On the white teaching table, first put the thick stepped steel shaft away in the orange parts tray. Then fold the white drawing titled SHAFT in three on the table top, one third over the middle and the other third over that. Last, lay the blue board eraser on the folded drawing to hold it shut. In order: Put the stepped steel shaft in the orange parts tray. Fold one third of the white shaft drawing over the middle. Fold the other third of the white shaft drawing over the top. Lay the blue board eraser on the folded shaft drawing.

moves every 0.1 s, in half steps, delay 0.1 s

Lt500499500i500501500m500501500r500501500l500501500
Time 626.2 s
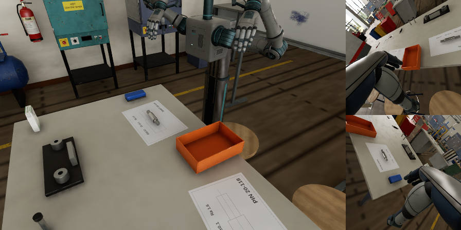C536 R477582558500600500456500410093t515490622i521603619m504605623r487605619l472601598e459551662 L568572473501600501545499589093t515510622i521397619m504395623r487394619l472398598e629592517

L476512495500504500500t500488500i500511503m500512500r500512500l500508504
L440532489500512500500
L417544484500516500500t500489500i500508502m500511500r500511500
L411548481500516500500t500488500i500509502m500512500r500510500l500505502
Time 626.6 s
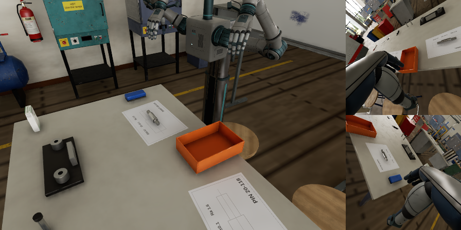C536 R478582558500600500456500410093t515490622i521603619m504605623r487605619l472601598e459551662 L560577471501600501550499587078t515499622i521406622m504406623r488405620l472405602e627591516

L411548481500516502500t500489500i500512501m500512500r500511500l500506502
L413548484498516502500t500491500i500510501m500506500r500510500
L413548484498516502500t500495500i500505500m500504500r500504500l500504502
L413548482500516502500t500501500r500502500l501506502
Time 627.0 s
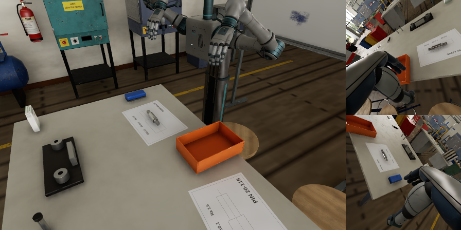C536 R478582558500600500456500410093t515490622i521603619m504605623r487605619l472601598e459551662 L540587468501600501560499580056t515488622i521418623m504417623r488417620l472411604e622590512

L413548482500516502500t501490499i500507500m500506499
L413548482498516502500t500500499i500501500m500501500l500502501
L413548484500516502500t500495499i500504500m500502500l500501500
L411548483500516502500t499503500i500497500m500498500l500501500
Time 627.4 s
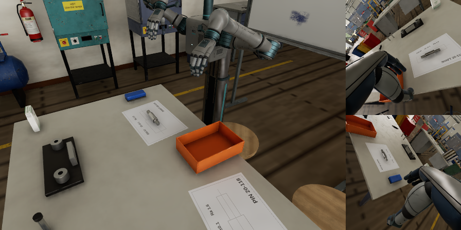C536 R477582558500600500456500410093t515490622i521603619m504605623r487605619l472601598e459551662 L521598463501600501569499572048t516483622i521421623m504420623r488418620l472416606e614588507

L413548482498516502500m500499500
L411548481498516502500e437504477
L411548481500516502500
L413548482500516502500t500501500
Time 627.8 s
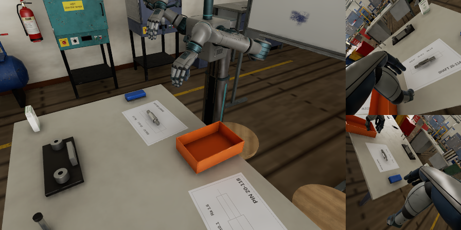C536 R477582558500600500456500410093t515490622i521603619m504605623r487605619l472601598e459551662 L502608460501600501578499563051t515485622i521419623m504419623r488418620l473417606e601587502

L413548482500516502500
L413548482498514502500
L417556484498516502500
L425564486500516502500
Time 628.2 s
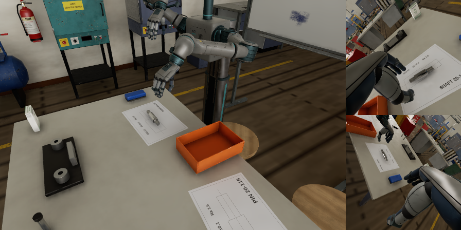C536 R477582558500600500456500410093t515490622i521603619m504605623r487605619l472601598e459551662 L483619456501600500585499553052t515486622i521419623m504419623r488418620l473417606e585587499

L441568487500512502500
L460566490e464530500
L478566495
L490566497
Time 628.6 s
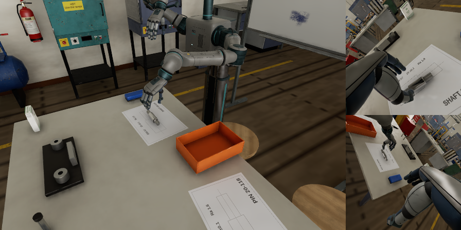C536 R477582558500600500456500410093t515490622i521603619m504605623r487605619l472601598e459551662 L472634454501600501588499547052t515486622i521419623m504419623r488418620l473417606e573592499

L496548498
L498522500
hold
hold
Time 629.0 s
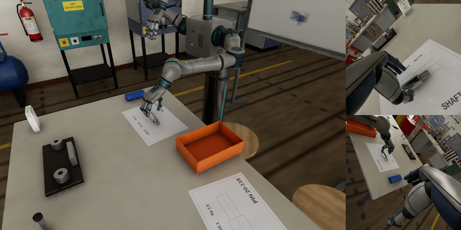C536 R477582558500600500456500410093t515490622i521603619m504605623r487605619l472601598e459551662 L471642453500600500588500547052t515486622i521419623m504419623r488418620l473417606e572595499

hold
L500504500
L500508500
L500510500
L500510500
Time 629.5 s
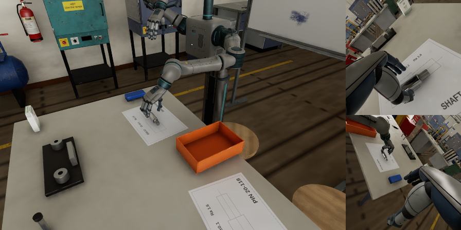C536 R477582558500600500456500410093t515490622i521603619m504605623r487605619l472601598e459551662 L471643453500600500588500547052t515486622i521419623m504419623r488418620l473417606e572595499

L500512500
L500512500
L500512500
L500512500
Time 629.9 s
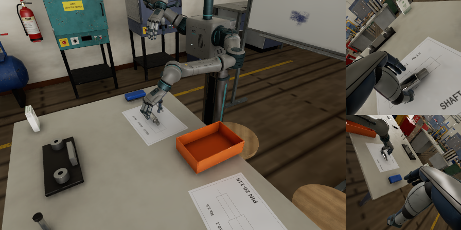C536 R477582558500600500456500410093t515490622i521603619m504605623r487605619l472601598e459551662 L471645453500600500588500547052t515486622i521419623m504419623r488418620l473417606e572596499

L500510500
L500510500
L500512500
L500512500
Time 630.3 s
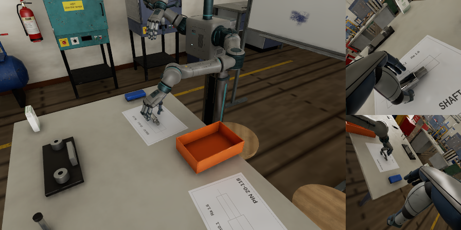C536 R477582558500600500456500410093t515490622i521603619m504605623r487605619l472601598e459551662 L471648453500600500588500547052t515486622i521419623m504419623r488418620l473417606e572597499

L500512500
L500512500
L500510500
L500508500
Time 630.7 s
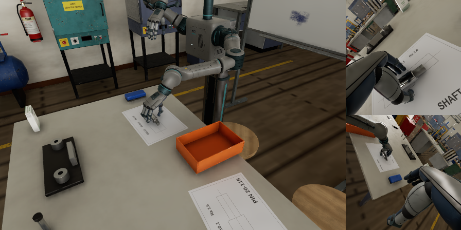C536 R477582558500600500456500410093t515490622i521603619m504605623r487605619l472601598e459551662 L471650453500600500588500547052t515486622i521419623m504419623r488418620l473417606e572597499

L500508500
L500508500
L500508500
L500508500
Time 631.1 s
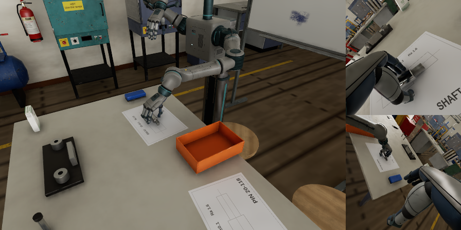C536 R477582558500600500456500410093t515490622i521603619m504605623r487605619l472601598e459551662 L471652453500600500588500547052t515486622i521419623m504419623r488418620l473417606e572598499

L500500500
hold
hold
hold
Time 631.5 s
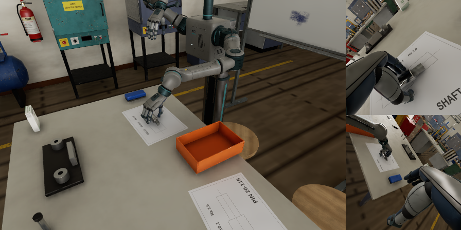C536 R477582558500600500456500410093t515490622i521603619m504605623r487605619l472601598e459551662 L471652453500600500588500547052t515486622i521419623m504419623r488418620l473417606e572598499

hold
hold
L500498500
L500494500
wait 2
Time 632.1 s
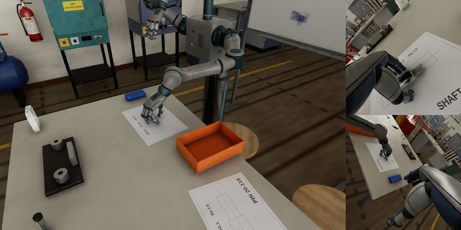C536 R477582558500600500456500410093t515490622i521603619m504605623r487605619l472601598e459551662 L471651453500600500588500547052t515486622i521419623m504419623r488418620l473417606e572598499

hold
Lt500496500i500503500m500505500r500505500l500498500
hold
Li500503500m500505500r500505500l500499500
Lt500498500i500504500m500505500r500505500l500503501
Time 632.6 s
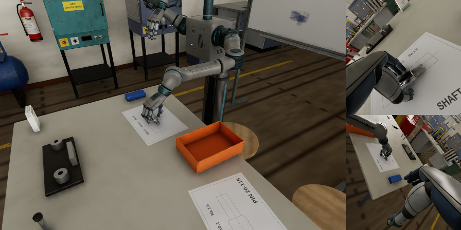C536 R477582558500600500456500410093t515490622i521603619m504605623r487605619l472601598e459551662 L471651453500600500588500547046t515483622i521421623m504423623r488422620l473415606e572597499

Li500505500m500505500r500506500l500504501
Lt500498500i500506500m500505500r500506500l500504501
Lt500498500i500507500m500505500r500506500l500505501
Lt500496500i500507500m500505500r500506500l500505501
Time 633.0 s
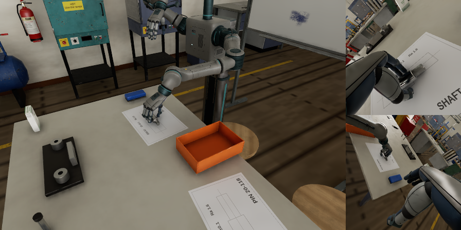C536 R477582558500600500456500410093t515490622i521603619m504605623r487605619l472601598e459551662 L471651453500600500588500547038t515481622i521427623m504429623r488429620l473420607e572597499

Lt500496500i500507500m500505500r500506500l500505501
Lt500496500i500507499m500505500r500506500l500505501
Lt500496500i500507499m500505500r500506500l500505500
Lt500496500i500506499m500505500r500506500l500504500
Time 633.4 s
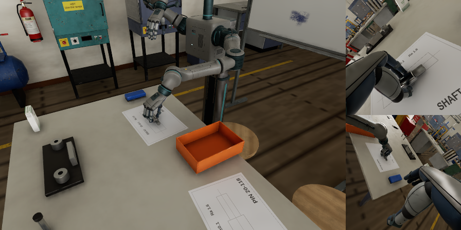C536 R477582558500600500456500410093t515490622i521603619m504605623r487605619l472601598e459551662 L471651453500600500588500547027t515477622i521436623m504435623r488436620l473426608e572597499

Lt499500500i500499500m500505500r500507500l500504500
Lt500498500m500501500r500502499l500507500
Lt501484496i499505499m500502499r500503499l500511500
Lt503470489i499514496m500505497
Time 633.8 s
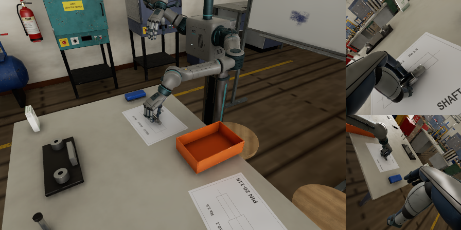C536 R477582558500600500456500410093t515490622i521603619m504605623r487605619l472601598e459551662 L471651453500600500588500547026t515478622i521436623m504439623r487440620l473433608e572597499

Lt504463483i499519494m500510495r501506498
Lt503466485i500520494r501507498
Li500521493m501512495r501508497l500502500
Li499522493
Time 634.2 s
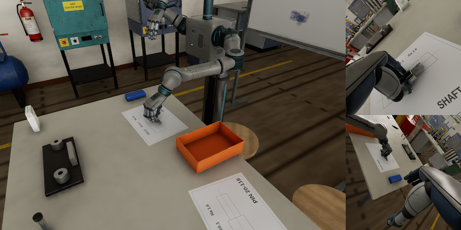C536 R477582558500600500456500410093t515490622i521603619m504605623r487605619l472601598e459551662 L471651453500600500588500547021t517473621i522436623m503438623r487440620l473440608e572598499

Lt501467485
Lt501466485r501506498
hold
L500488500
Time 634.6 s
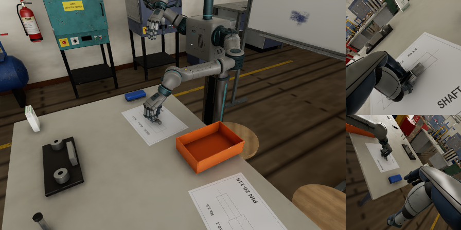C536 R477582558500600500456500410093t515490622i521603619m504605623r487605619l472601598e459551662 L471651453500600500588500547021t517474622i520437623m504439623r488441620l473442608e572598499

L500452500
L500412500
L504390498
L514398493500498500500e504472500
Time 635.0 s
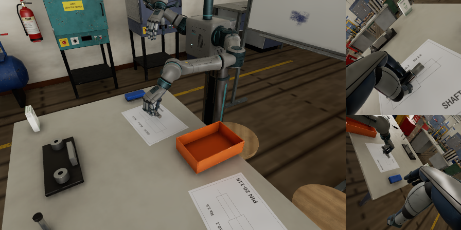C536 R477582558500600500456500410093t515490622i521603619m504605623r487605619l472601598e459551662 L471639453500600500588500547021t517474622i520437623m504439623r488441620l473442608e573594499

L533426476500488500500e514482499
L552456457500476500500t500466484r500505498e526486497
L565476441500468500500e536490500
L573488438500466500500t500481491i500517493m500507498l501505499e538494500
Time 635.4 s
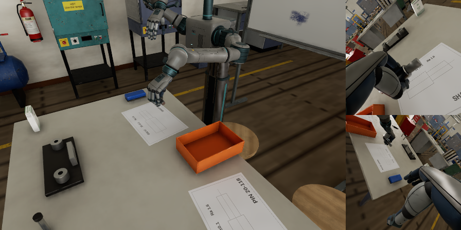C536 R477582558500600500456500410093t515490622i521603619m504605623r487605619l472601598e459551662 L479625446499600500582501558000t515455615i520447620m505448619r488445618l473441608e576589499

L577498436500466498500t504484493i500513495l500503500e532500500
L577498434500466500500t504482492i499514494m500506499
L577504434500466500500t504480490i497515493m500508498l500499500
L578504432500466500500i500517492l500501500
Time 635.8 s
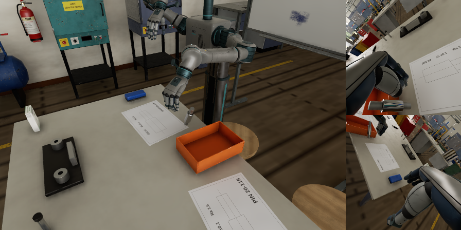C536 R477582558500600500456500410093t515490622i521603619m504605623r487605619l472601598e459551662 L496624432499600500564500577000t515454616i519447621m504450620r488446618l473444607e583588499

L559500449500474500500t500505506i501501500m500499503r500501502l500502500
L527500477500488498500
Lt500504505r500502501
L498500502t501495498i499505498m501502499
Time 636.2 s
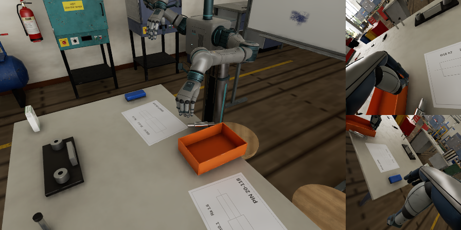C536 R478582558500600500456500410093t515490622i521603619m504605623r487605619l472601598e459551662 L506624423500600500552500586000t515456621i521445621m504449623r488447620l473446607e587588499

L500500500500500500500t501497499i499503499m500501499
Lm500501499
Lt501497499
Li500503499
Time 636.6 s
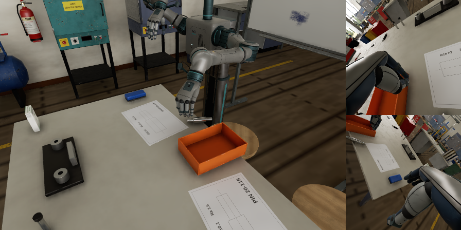C536 R478582558500600500456500410093t515490622i521603619m504605623r487605619l472601598e459551662 L506624423500600500552500586000t515457621i521446621m504449623r488448619l473446607e587588499

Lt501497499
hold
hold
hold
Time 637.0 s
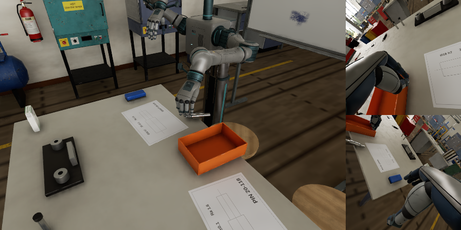C536 R477582558500600500456500410093t515490622i521603619m504605623r487605619l472601598e459551662 L506624423500600500552500586000t515456621i521446621m504449623r488448619l473446607e587588499

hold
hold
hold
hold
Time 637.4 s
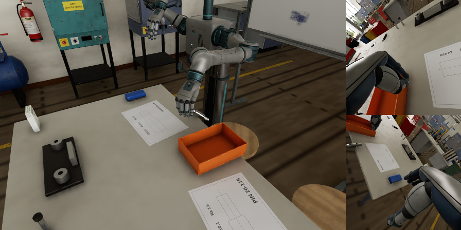C536 R477582558500600500456500410093t515490622i521603619m504605623r487605619l472601598e459551662 L506624423500600500552500586000t515456621i521446621m504449623r488448619l473446607e587588499

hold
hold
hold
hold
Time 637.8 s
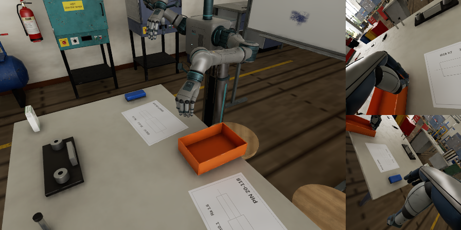C536 R477582558500600500456500410093t515490622i521603619m504605623r487605619l472601598e459551662 L506624423500600500552500586000t515456621i521446621m504449623r488448619l473446607e587588499

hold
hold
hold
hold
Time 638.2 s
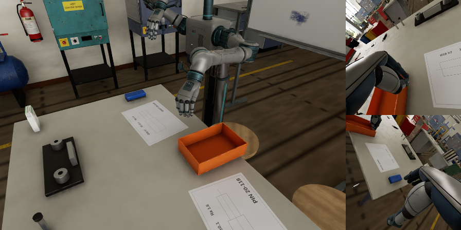C536 R477582558500600500456500410093t515490622i521603619m504605623r487605619l472601598e459551662 L506624423500600500552500586000t515456621i521446621m504449623r488448619l473446607e587588499

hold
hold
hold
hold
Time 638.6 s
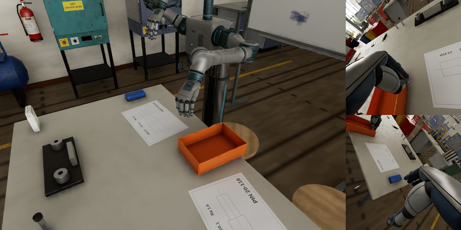C536 R477582558500600500456500410093t515490622i521603619m504605623r487605619l472601598e459551662 L506624423500600500552500586000t515456621i521446621m504449623r488448619l473446607e587588499

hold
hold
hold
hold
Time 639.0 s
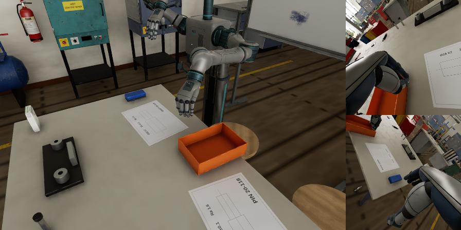C536 R477582558500600500456500410093t515490622i521603619m504605623r487605619l472601598e459551662 L506624423500600500552500586000t515456621i521446621m504449623r488448619l473446607e587588499

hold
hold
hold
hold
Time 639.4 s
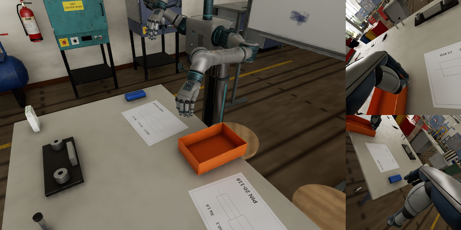C536 R477582558500600500456500410093t515490622i521603619m504605623r487605619l472601598e459551662 L506624423500600500552500586000t515456621i521446621m504449623r488448619l473446607e587588499

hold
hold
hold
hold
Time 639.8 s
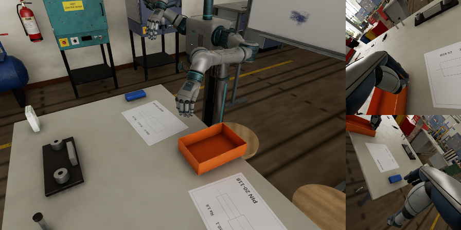C536 R477582558500600500456500410093t515490622i521603619m504605623r487605619l472601598e459551662 L506624423500600500552500586000t515456621i521446621m504449623r488448619l473446607e587588499

hold
hold
R506508542500496500500 L522502539502496498500t501498499i500501500m501500500r500499500l500499500
R512516583500490500500 L546506578502490494500t500509501i500492502m500491501r499490502l499492501
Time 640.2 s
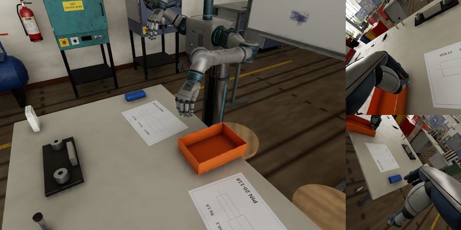C536 R478582559500600500456500410093t515490622i521603619m504605623r487605619l472602598e459551662 L507625424500600500551500586000t515456621i521446621m504449623r488448619l473446607e587588499

R515518603500488500500 L557502599502488494500t500525502i500480503m499472503r499478502l498481501
R515518605500488500500 L555502601504488494500t500532501i500471502m500468501r500470500l500474499
R513520599500488500500 L553508595504488492500t500525500m500477499l501477498
R512520587502490500500 L553510591506488492500i500487499m501489497l501487498
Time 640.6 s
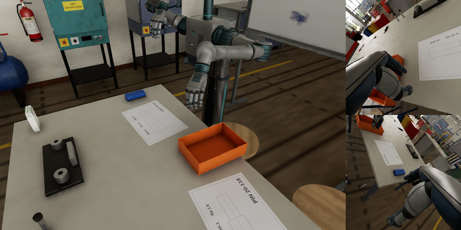C536 R480586581500600499464499407093t515490622i521603619m504605623r487605619l472602598e459560681 L519625445504600502543497590044t515481623i521423624m504421625r487423621l471424608e604589503

R507512552502494498500 L553508591506490492500t500505499r500495499l501493498
R503504520 L555508595504490492500
L553516593504488492500l500498499
R500500498502500500500 L548526589506488492500
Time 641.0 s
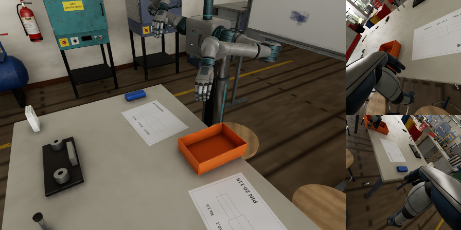C536 R481588591500600499467499406093t515490622i521603619m504605623r487605619l472602598e462568693 L530627465508600504535493593059t515490622i521415623m504415622r487415619l473414605e618592509

L542544582506490492500
L534564576506492492500
L523584561506494492500e519500513
L512596545506496492500
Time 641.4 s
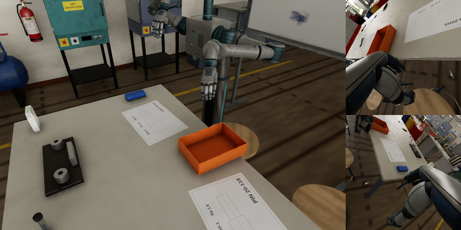C536 R481588591500600500467500405093t515490622i521603619m504605623r487605619l472602598e462568693 L539638483512599509528488595060t515490622i521415623m504415622r487414619l472414605e627595516

R498500498 L502602536506496492500
L496602532504496494500
L490602534
L484598533500498500500
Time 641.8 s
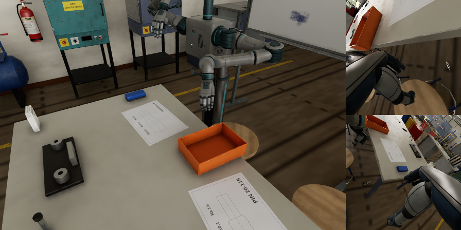C536 R481588590500600500467500405093t515490622i521603619m504605623r487605619l472602598e462568693 L539661491517598512524484596060t515490622i521415623m504415622r487414619l472414605e626595515

L480600535500496500500
L476598533
L472598533500498500500
L472598531500496500500
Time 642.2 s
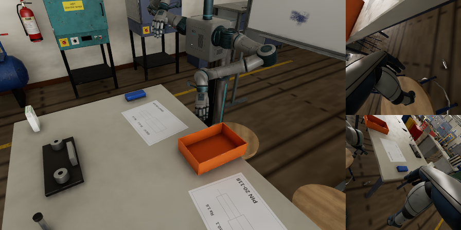C536 R481588590500600500467500406093t515490622i521603619m504605623r487605619l472602598e462568693 L535683498517598512523484596060t515490622i521415623m504415622r487414619l472414605e615597508

L471598527
L467598520500496500500e419540480
L465600514
L463600512500496502500
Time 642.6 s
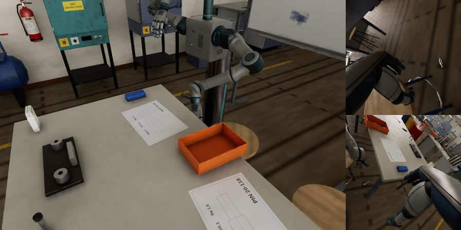C536 R481588590500600500467500406093t515490622i521603619m504605623r487605619l472602598e462568693 L528705503517598513520484597060t515490622i521415623m504415622r487414619l472414605e597603501

L461600510
L464592508498498500500
L480554503498498500500e459534510
L494516502
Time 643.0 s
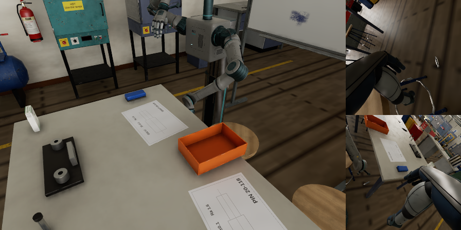C536 R481588590500600500467500406093t515490622i521603619m504605623r487605619l472602598e462568693 L520725505517598512519484597060t515490622i521415623m504415622r487414619l472414605e579614502

hold
hold
hold
L498500500e482486497
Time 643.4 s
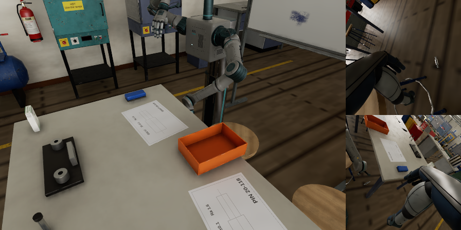C536 R481588590500600500467500405093t515490622i521603619m504605623r487605619l472602598e462568693 L520726505517598512518485597060t515490622i521415623m504415622r487414619l472414605e578616502

L500502502e462470494
Le452460494
Le448460497
L500500500e446460501
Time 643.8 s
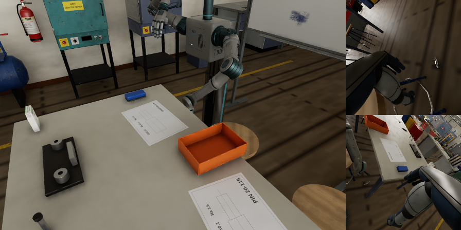C536 R481588590500600500467500406093t515490622i521603619m504605623r487605619l472602598e462568693 L520726505516598512518485597060t515490622i521415623m504415622r487414619l472414605e571610501

L500500502502500498500e440460507
L500500502e433460513
L500500502e431462519
L502502502e431466525
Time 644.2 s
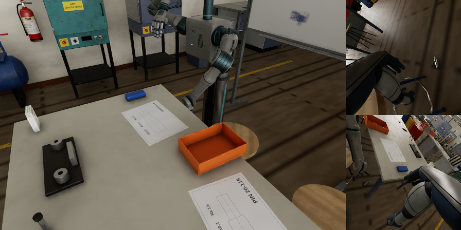C536 R481588590500600500467500406093t515490622i521603619m504605623r487605619l472602598e462568693 L520726505517598513518484597060t515490622i521415623m504415622r487414619l472414605e558601503

Le426466532
L502500500e426468538
Re502500500 L502500500e430472545
Le448484535
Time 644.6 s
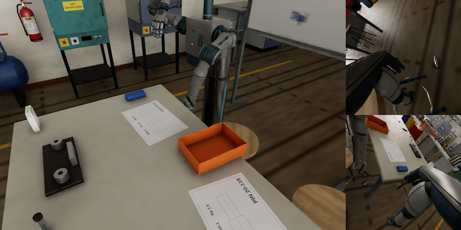C536 R481588590500600500467500406093t515490622i521603619m504605623r487605619l472602598e461568693 L520726505516598513518484597060t515490622i521415623m504415622r487414619l472414605e543594509

hold
hold
hold
L500500500
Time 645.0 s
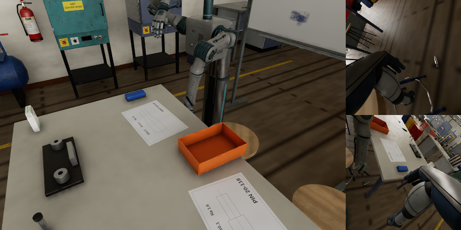C536 R481588590500600500467500405093t515490622i521603619m504605623r487605619l472602598e462567693 L520726505516598513518484597060t515490622i521415623m504415622r487414619l472414605e536592514

hold
R500502500e498508496 L500502500e500502500
R500508500e498514496 L500508500
R500516500e498516498 L500516500e500516500
R500522500e500520500 L500522500e500522500
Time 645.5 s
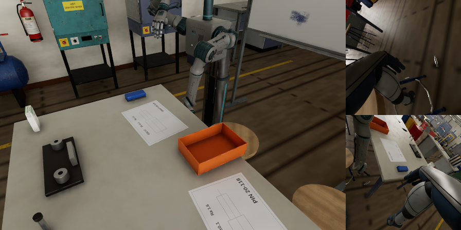C536 R481589590500600500467500405093t515490622i521603619m504605623r487605619l472602598e461569693 L520727505517598513518484597060t515490622i521415623m504415622r487414619l472414605e536592514

R500528500e500528500 L500528500e500528500
R500534500e500534498 L500534500e500534500
R500540500e500538500 L500538500e500538500
R500544500e500540500 L500544500e498544502
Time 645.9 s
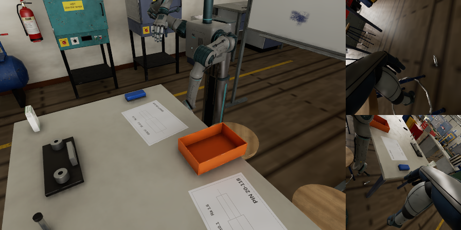C536 R481595590500600500467500406093t515490622i521603619m504605623r487605619l472602598e461575693 L520733505517598512518484597060t515490622i521415623m504415622r487414619l472414605e536599514

R500546500e500542502 L500548500e498548502
R500544500e500542500 L500544500e500546500
R500542500e500540500 L500540500e500542500
R500536500e500536500 L500536500e500536500
